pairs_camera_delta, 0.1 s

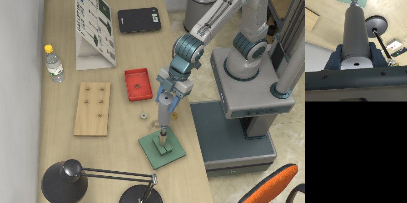R 43 7 1186, -30 74 60, 73 59 -36, 49. Camera 1341, 2 -55 -83

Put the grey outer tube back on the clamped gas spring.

position x=+0 y=+5 z=+7 grip=-10
